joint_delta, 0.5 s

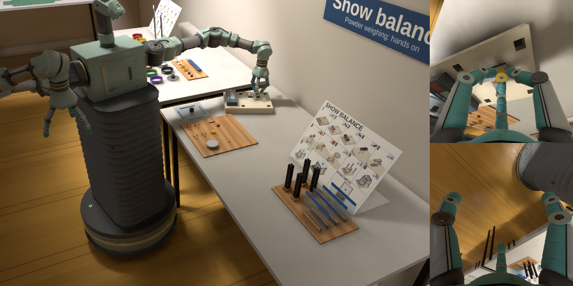R joints 126 67 -95 123 -112 134 99, 339 -328 305, 0 0 -100, 0 100 0, 142, tips 0 -82 147, 71 41 147, -71 41 147. L joints 68 95 -83 59 -104 95 -7, 247 753 67, 3 -8 -100, 50 87 -6, 20, tips 0 18 146, 14 -10 146, -16 -9 146. Torso joints 276. Base. Camera 1520 -662 1029, -62 54 -58, 64 77 2

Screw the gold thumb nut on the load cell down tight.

R494502504502498500501500 L556502452505492498001485t500496499i494508496m510501496 T502 B500500500
